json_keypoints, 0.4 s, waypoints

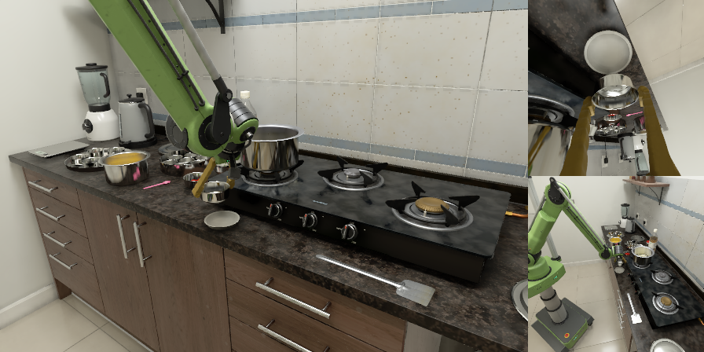R 500 552 96, -25 53 -81, -91 -42 0, 85. Camera 515 -379 472, 12 93 -35, 99 -14 -3
{"arm": {"points": [529.6, 487.9, 193.0, 547.6, 573.9, 95.9, 452.6, 529.6, 95.7]}}

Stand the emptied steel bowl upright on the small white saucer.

{"arm": {"points": [541.1, 459.1, 161.3, 549.8, 541.4, 64.2, 471.1, 504.3, 64.7]}}
